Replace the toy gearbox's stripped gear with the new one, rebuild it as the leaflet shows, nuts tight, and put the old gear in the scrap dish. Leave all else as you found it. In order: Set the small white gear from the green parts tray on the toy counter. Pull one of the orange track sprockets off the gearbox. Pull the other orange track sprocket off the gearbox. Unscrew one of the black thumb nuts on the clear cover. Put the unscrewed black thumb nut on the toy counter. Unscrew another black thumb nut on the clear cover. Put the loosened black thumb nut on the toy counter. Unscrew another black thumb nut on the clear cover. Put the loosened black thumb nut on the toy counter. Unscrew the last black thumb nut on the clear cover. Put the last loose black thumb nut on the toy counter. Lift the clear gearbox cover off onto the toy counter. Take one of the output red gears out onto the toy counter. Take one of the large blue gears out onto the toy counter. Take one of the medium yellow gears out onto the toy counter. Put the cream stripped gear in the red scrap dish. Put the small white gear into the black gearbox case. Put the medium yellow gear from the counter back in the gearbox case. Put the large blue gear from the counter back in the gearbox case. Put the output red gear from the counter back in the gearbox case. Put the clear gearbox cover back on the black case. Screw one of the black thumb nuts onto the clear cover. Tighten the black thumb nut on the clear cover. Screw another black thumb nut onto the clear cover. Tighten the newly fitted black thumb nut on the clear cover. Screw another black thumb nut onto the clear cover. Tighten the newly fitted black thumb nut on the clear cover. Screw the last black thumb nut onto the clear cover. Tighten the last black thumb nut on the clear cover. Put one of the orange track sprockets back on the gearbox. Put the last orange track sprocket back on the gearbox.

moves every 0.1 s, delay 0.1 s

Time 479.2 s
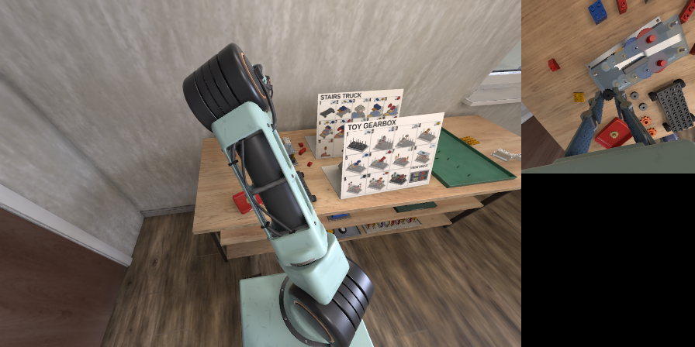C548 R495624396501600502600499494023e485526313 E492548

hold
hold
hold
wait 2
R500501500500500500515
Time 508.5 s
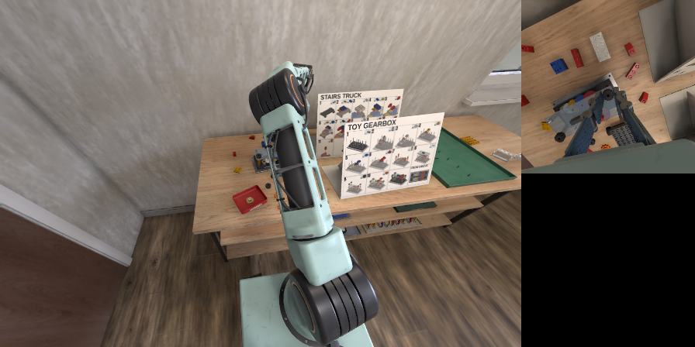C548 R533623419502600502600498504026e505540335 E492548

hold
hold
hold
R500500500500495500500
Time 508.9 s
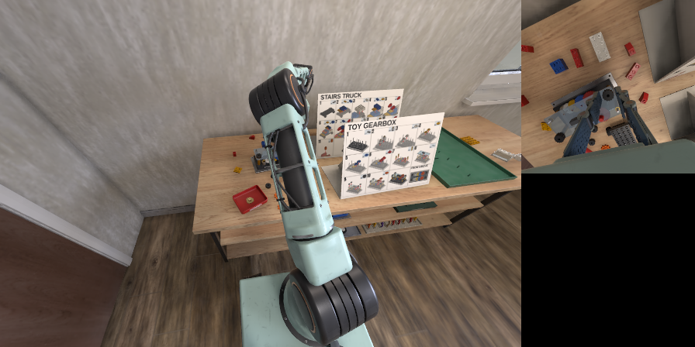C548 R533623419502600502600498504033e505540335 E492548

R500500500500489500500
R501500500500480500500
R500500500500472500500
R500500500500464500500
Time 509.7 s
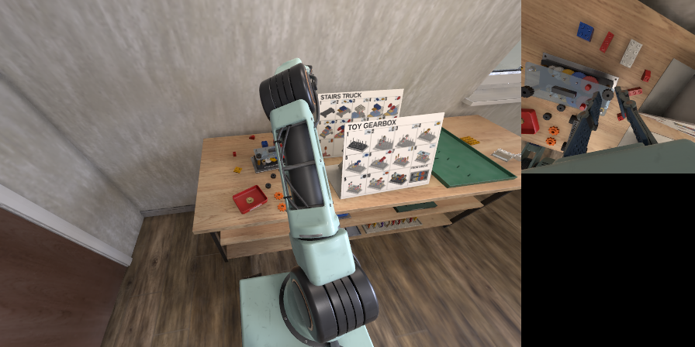C548 R532623419500600502559498580033e510537335 E492548

R500499500500452500500
R500500500500451500500
R500500501500452500500
R500500500500452501500
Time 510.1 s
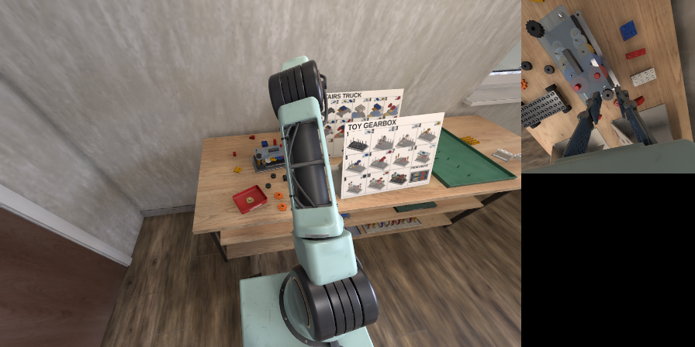C548 R531623418499600502490498599033e513535334 E492548

R500500500500452501500
R500500500500452500500
R500500500500453500500
R500500500500452500500
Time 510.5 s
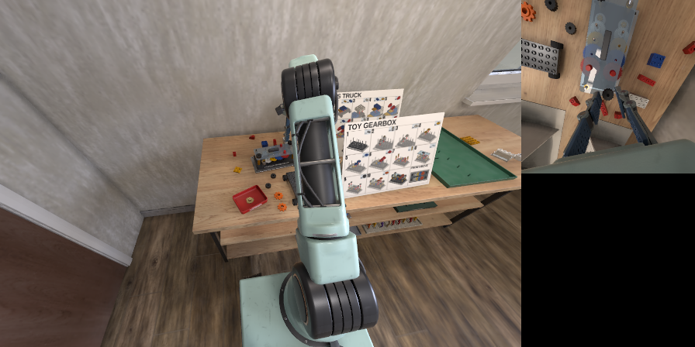C548 R531623417497600500426498567033e518534334 E492548

R501500500500452500500
R500500500500452500500
R500500500500452500500
R500500500500453500500
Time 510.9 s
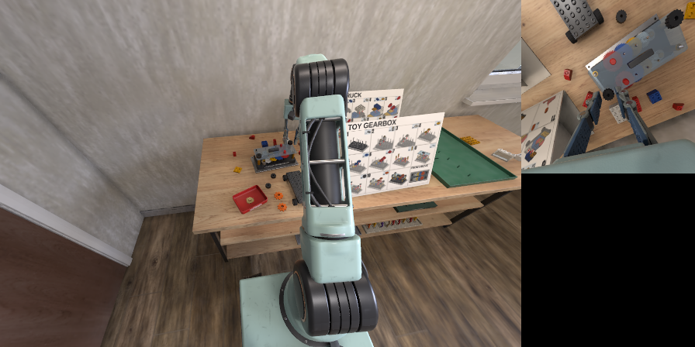C548 R532623417498600498400498499033e523533333 E492548

R500500500500452500500
R500500500500452500500
R500500500500452500500
R500500500500451500500
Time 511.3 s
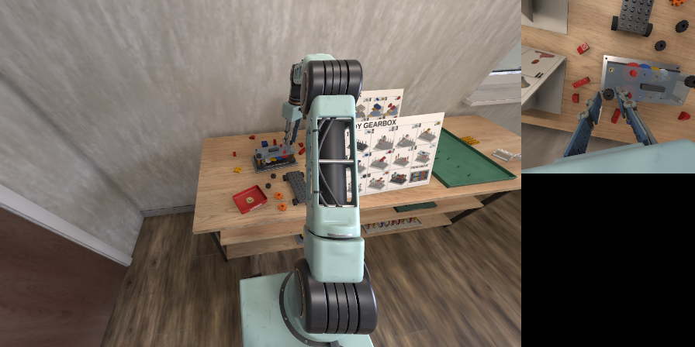C548 R533623417500600498427498432033e527533333 E492548

R500500500500452500500
R500500500500452500500
R500500500500452500500e506501500
R500500500500452500500
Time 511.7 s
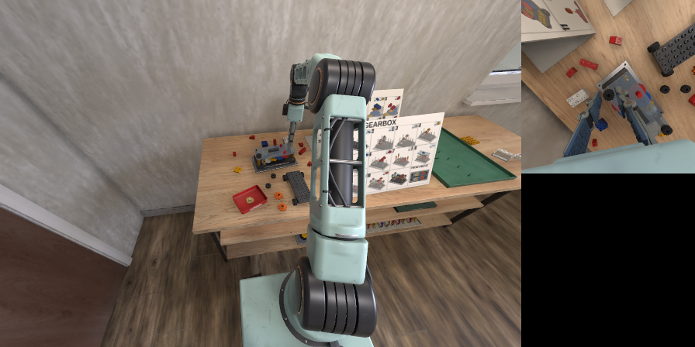C548 R533623417502600498492498400033e532533333 E492548

R500500500500452500500
R500500500500452500500
R500501500500453500500
R500500500500452500500
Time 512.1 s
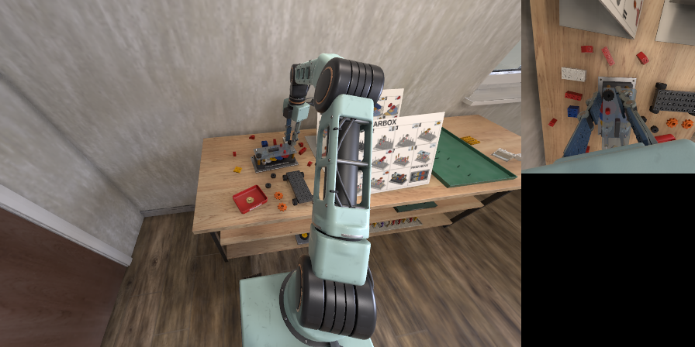C548 R533623418502600500561498421033e535533333 E492548

R500500500500455500500
R500500500500460500500
R500500500500468500500
R500500500500478500500
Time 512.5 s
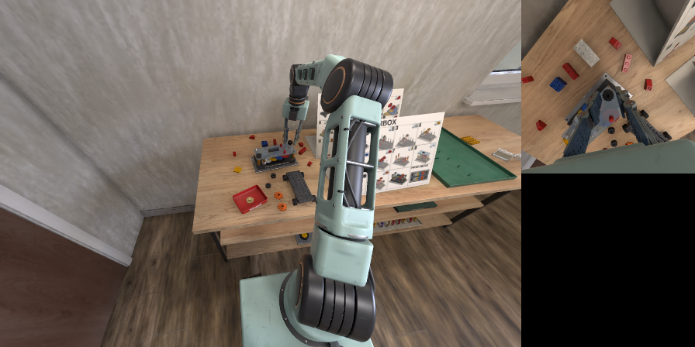C548 R533623419502600501596498473033e539534333 E492548

R500500500500486500500
R500500500500493500500
hold
hold
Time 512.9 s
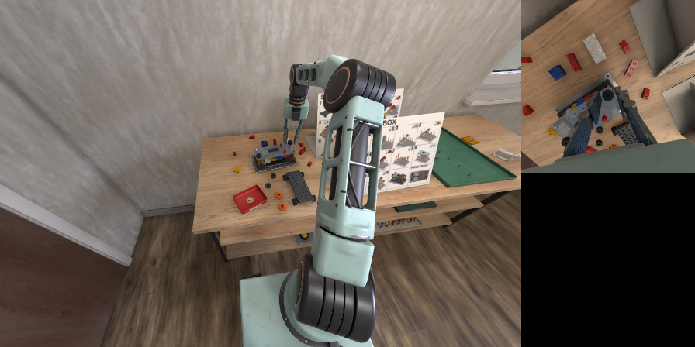C548 R533623419502600501600498492033e541534333 E492548

R500500500500500500477
hold
hold
hold
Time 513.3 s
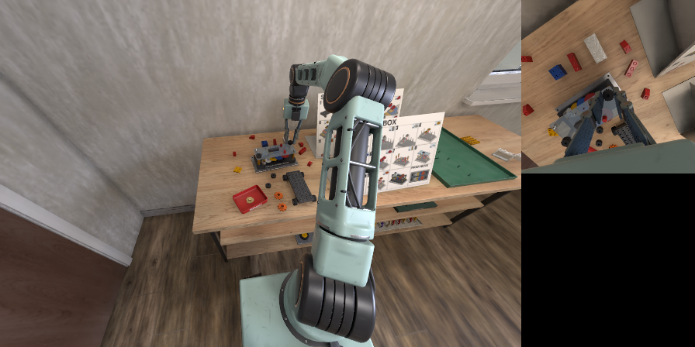C548 R533623419502600501600498492024e541534333 E492548

hold
hold
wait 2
R501500500500505500500
R501500500500512500500
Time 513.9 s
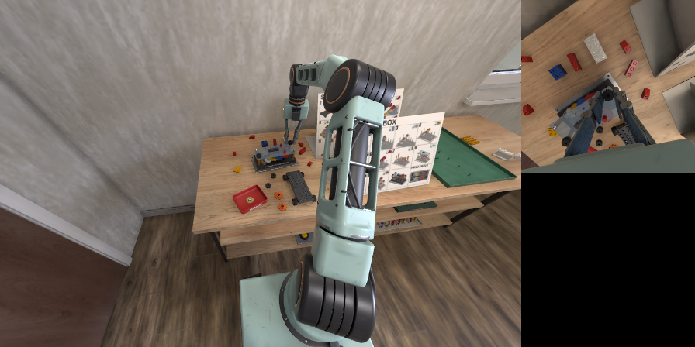C548 R533623419502600501600498491023e541534333 E492548

R501500500500521500500
R501500500500529500500
R500500500500537500500
R500500500500544500500
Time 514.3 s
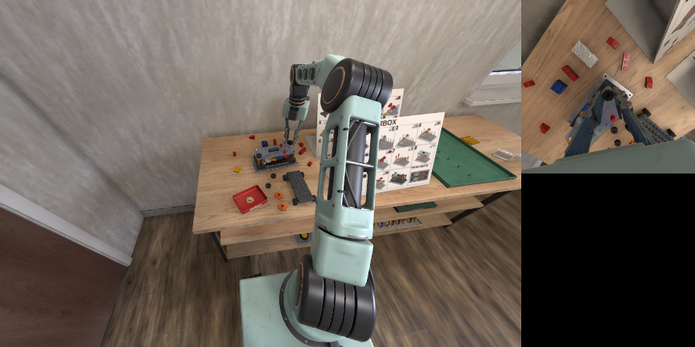C548 R533623419502600501590498456023e539534333 E492548

R500500500500547500500
R500500500500549500500
R499500500500549500500
R499500500500548500500
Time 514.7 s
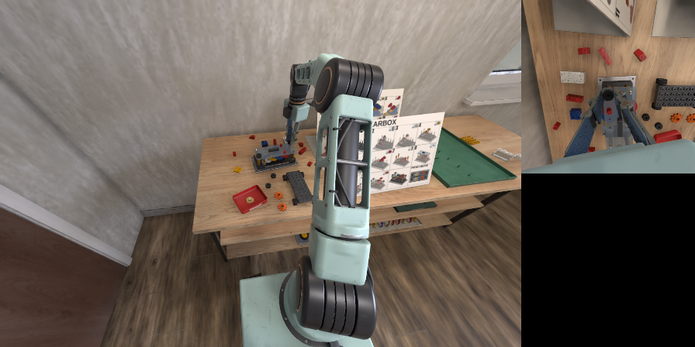C548 R534623418502600499538498407023e535533333 E492548

R499500500500548500500
R499500501500548500500
R500500501500548500500
R500500501500548500500
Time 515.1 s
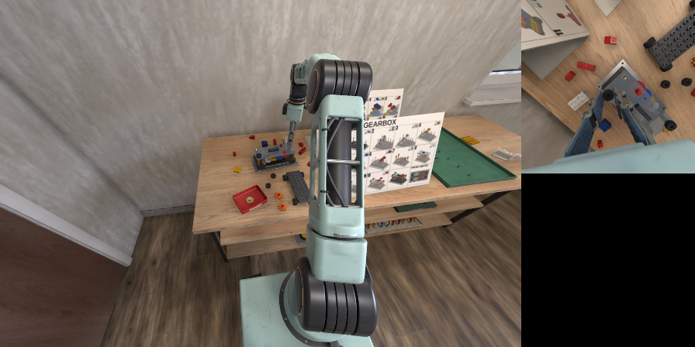C548 R533623417501600497465498406023e531533333 E492548

R500500501500549499500
R500500501500549499500
R500500501500548500500
R500500501500548500500
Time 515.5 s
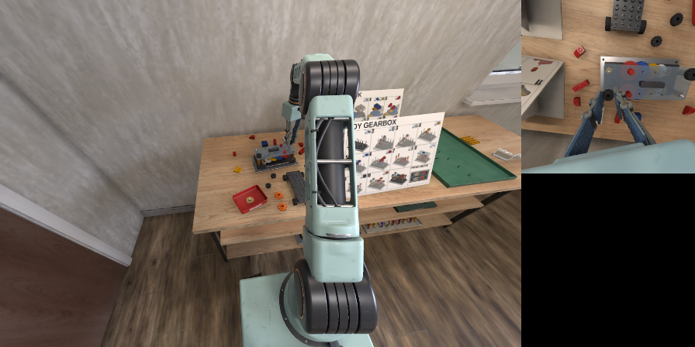C548 R532623416499600497411498455023e526533333 E492548

R500500501500549500500
R500500501500549500500
R501500501500549500500
R501500501500549499500
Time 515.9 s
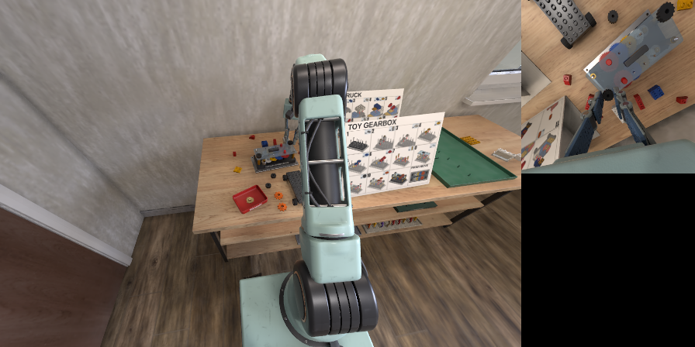C548 R531623417497600498404498528023e522533334 E492548

R501500501500548499500
R501500501501548499500e486502501
R501500501500549499500
R501500501500549499500
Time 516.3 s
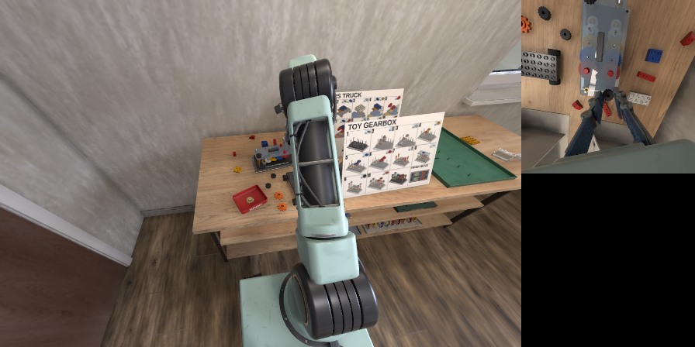C548 R531623418497600500448498586023e517534334 E492548

R501501501500549499500
R501501500500548499500
R501501500500549499500
R501501500500549499500
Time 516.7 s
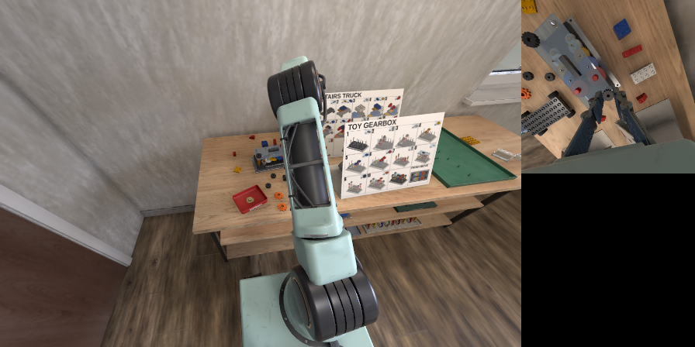C548 R531623419498600502520498598023e513536334 E492548

R502501500500549500500
R502501500500548500500
R501501500500548499500
R501501500499547499500
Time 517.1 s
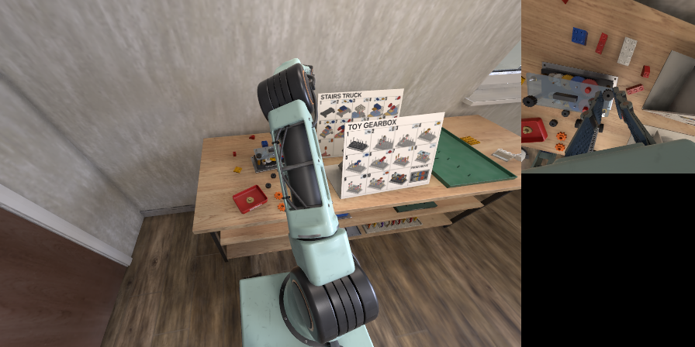C548 R532623419500600503582498558023e509537335 E492548

R501500500499540500500
R501500500500532500500
R501500500500524500500
R501500500500515500500
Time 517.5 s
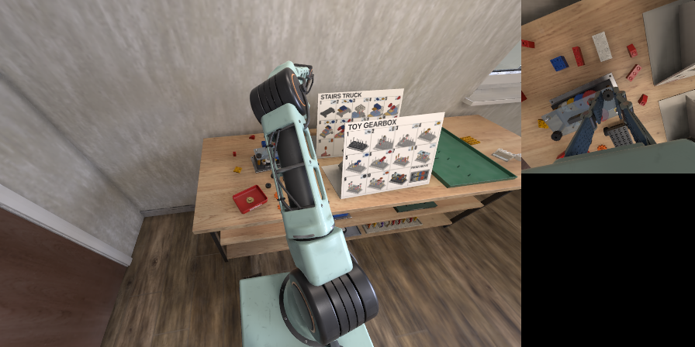C548 R533623419502600502600498505023e506539335 E492548

R501500500500507500500
hold
hold
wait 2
R501500500500500500514
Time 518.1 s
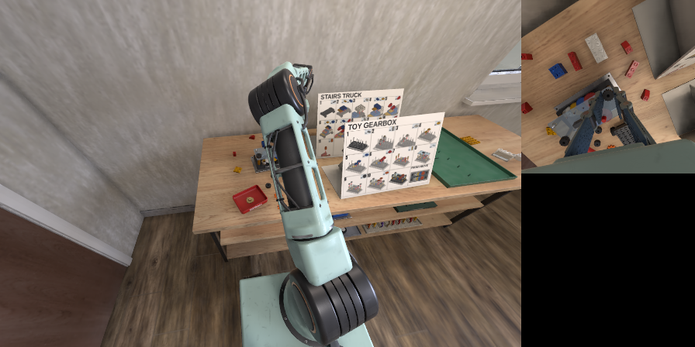C548 R533623419502600502600498495023e505540335 E492548

R501500500500500500510
hold
hold
hold
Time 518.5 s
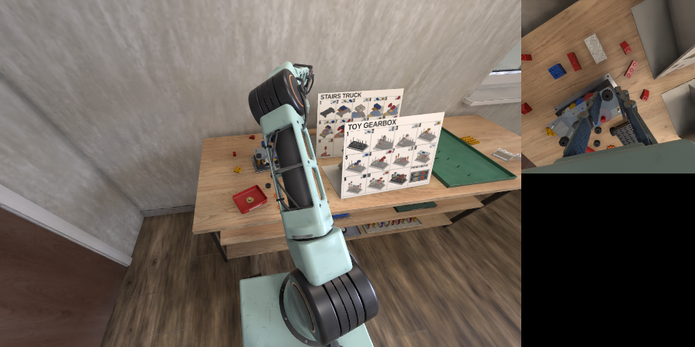C548 R533623419502600502600498495034e505540335 E492548

hold
hold
hold
R500500499500495500500
R500500499500488500500
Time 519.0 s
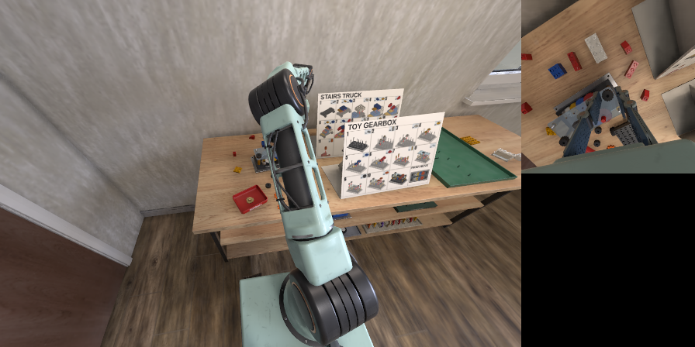C548 R533623419502600502600498496033e505540335 E492548

R500500500500480500500
R500500501500472500500
R500500501500462500500e504498500
R500500500500456500500
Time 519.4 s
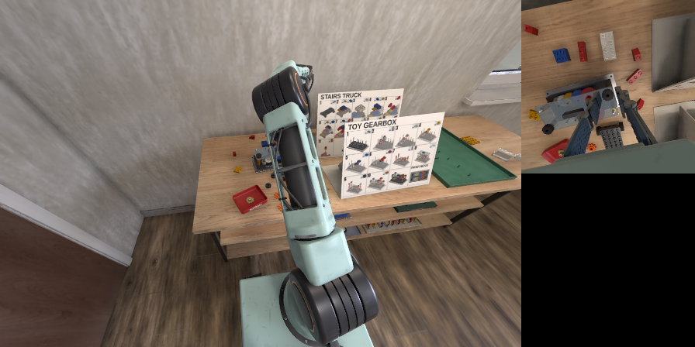C548 R533623419501600502595498532033e506539335 E492548

R500500500500453500500
R500499500500451500500
R500500500500452500500
R500500500500451500500
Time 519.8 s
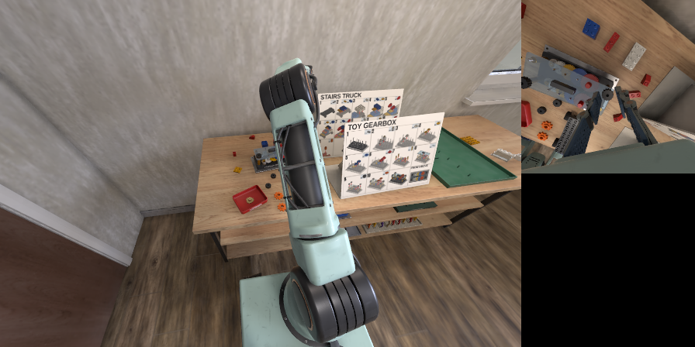C548 R532623419500600502550498587033e510537335 E492548

R500499500500451500500
R500499500500452500500
R500500500500451500500
R500500500500451500500
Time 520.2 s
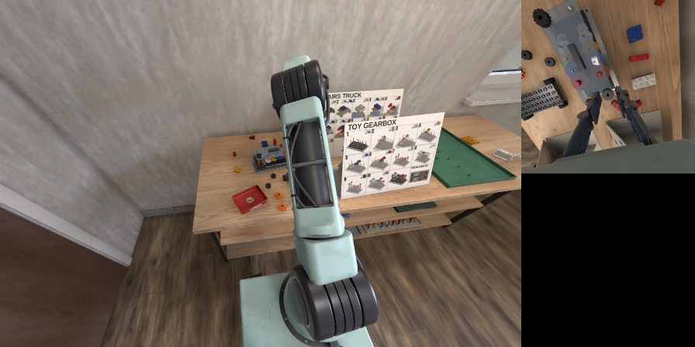C548 R531623418498600502478498597033e514535334 E492548

R500500500500451500500
R500500500500451500500
R500500500500451500500
R501500500499451500500
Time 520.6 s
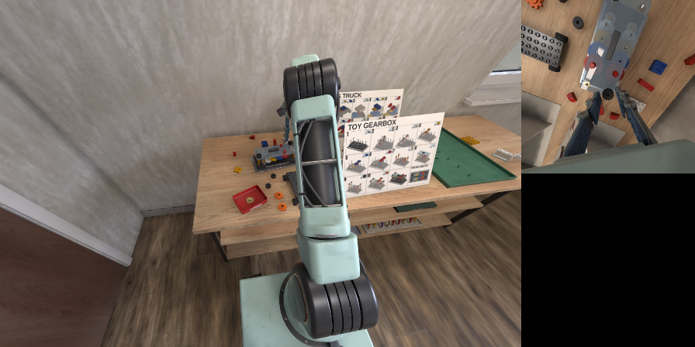C548 R531623417498600500417498555033e519534333 E492548

R500500500499452500500
R500500500500451500500
R500499500500452500500
R500500500500452500500
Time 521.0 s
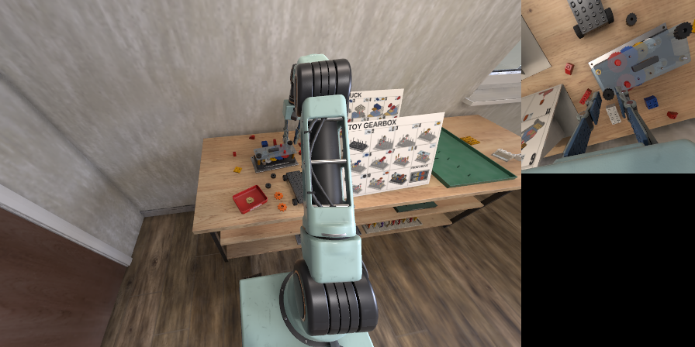C548 R532623417499600498401499484033e523533333 E492548

R500501500500452501500
R500500500500452500500
R500500500500451500500
R499500500500451500500
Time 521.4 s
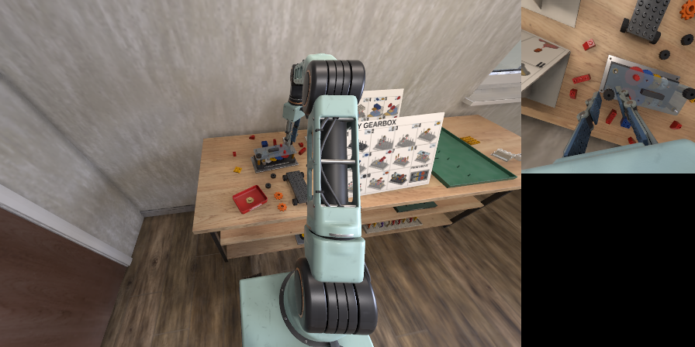C548 R533623417500600498438498422033e528533333 E492548

R501500500500452500500e506500500
R500500500500452500500
R499500500500452500500
R500500500500451500500
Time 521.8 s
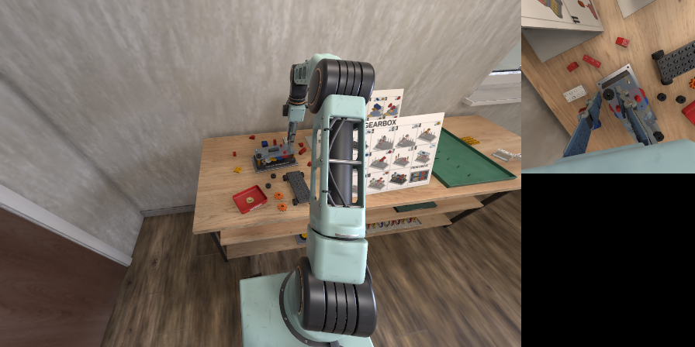C548 R533623417502600498507498400033e532533333 E492548

R500500500500451500500
R500500500500452500500
R500500500500452500500
R501500500500454500500
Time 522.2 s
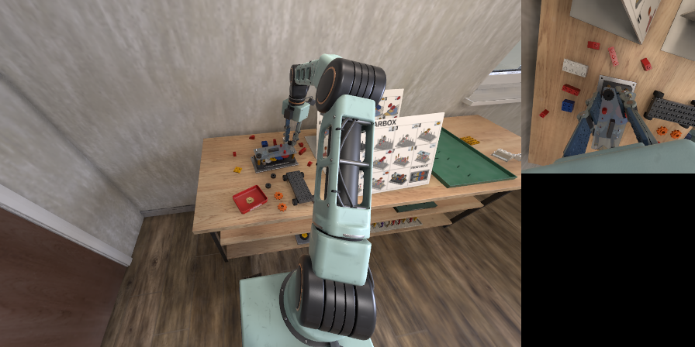C548 R533623418503600500573498432033e536533333 E492548

R500500500500460500500
R500500500500468500500
R500500500500477500500
R500500500500486500500
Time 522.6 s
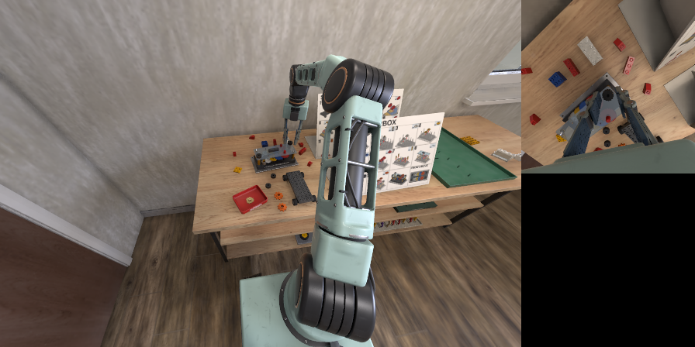C548 R533623419502600501598498482033e540534333 E492548

R500500500500493500500
R500500500
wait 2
R500500500500500500477
hold
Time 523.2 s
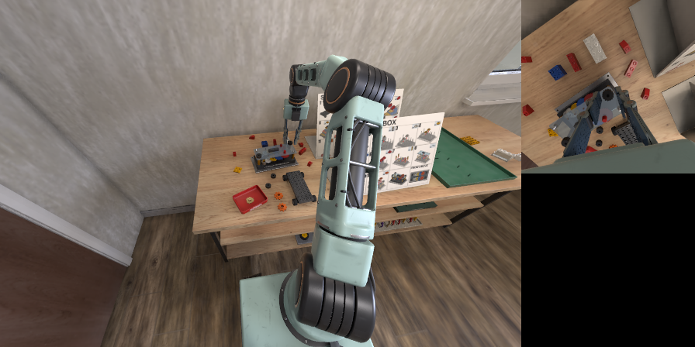C548 R533623419502600501600498492033e541534333 E492548

hold
hold
hold
hold
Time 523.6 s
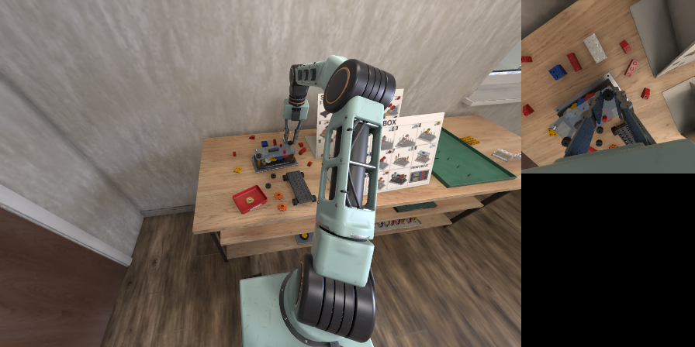C548 R533623419502600501600498492023e541534333 E492548

hold
hold
R500500500500505500500
R500500500500512500500
R500500500500520500500
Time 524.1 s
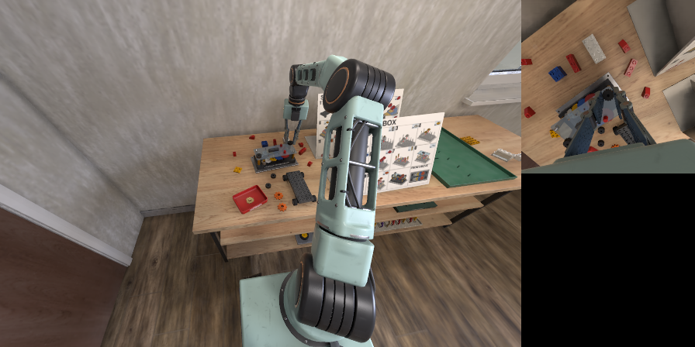C548 R533623419502600501599498486023e541534333 E492548

R500500500500528500500
R500500500500538500500
R500500500500545500500
R500500500500546500500
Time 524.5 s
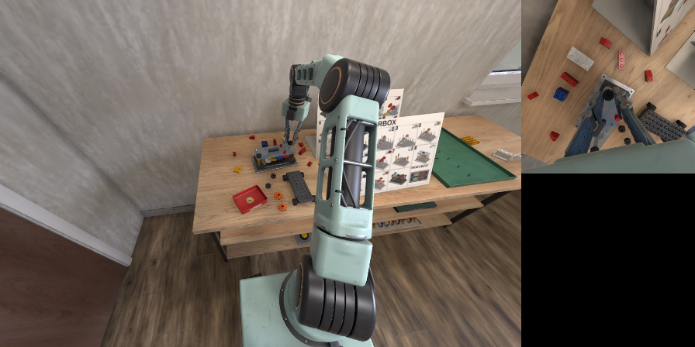C548 R533623418503600500581498441023e538534333 E492548

R500500501500547500500
R500500501500548500500
R500500501500549500500
R500500501500548500500
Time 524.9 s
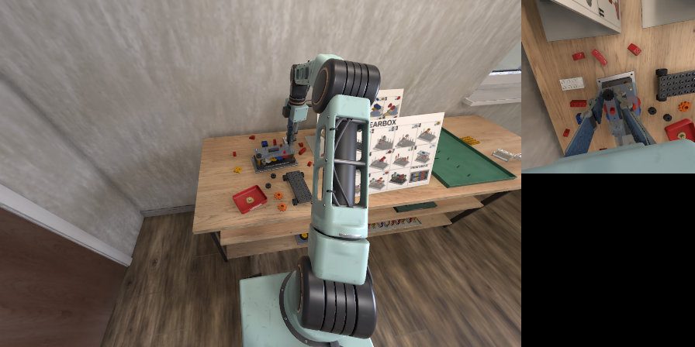C548 R534623417502600498521498402023e534533333 E492548

R500500500500549499500
R499500501500549499500
R500500501500548500500
R500500501500548500500
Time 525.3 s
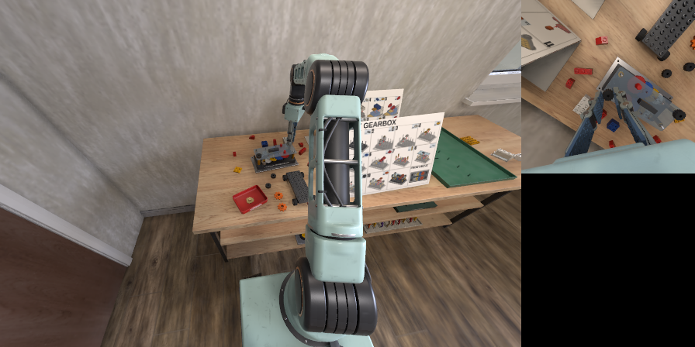C548 R533623417500600497448498414023e529533333 E492548

R500500501500549500500
R500501501500548500500
R500501501500549500500
R500500501500548500500
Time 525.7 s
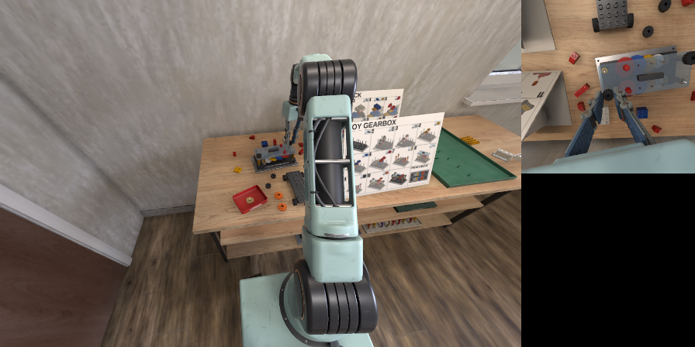C548 R532623417498600498404498473023e525533333 E492548

R500500501500548500500
R501500502500548499500
R501500502500549499500
R501500502500549499500
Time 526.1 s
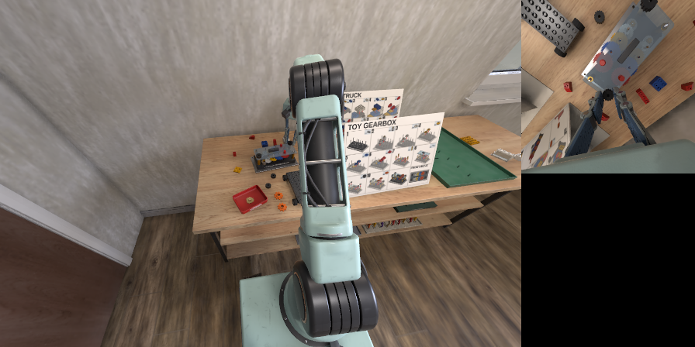C548 R531623417497600499411498545023e521534334 E492548

R501500502501549499500e486503501
R501500502501548499500
R501500501500549499500
R501500501500548499500
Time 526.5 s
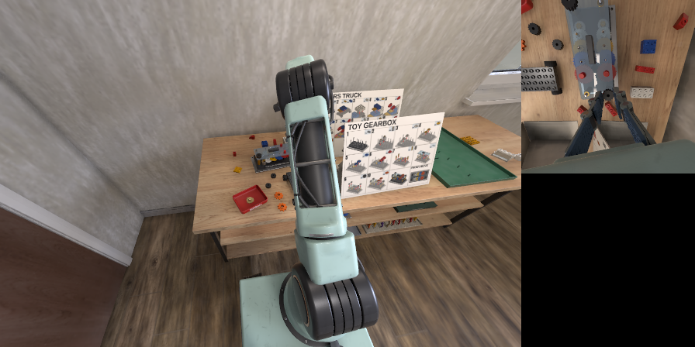C548 R531623418497600501465498594023e516535334 E492548

R501500501500549499500
R501500501500548499500
R501500501500548499500
R501500500500550500500
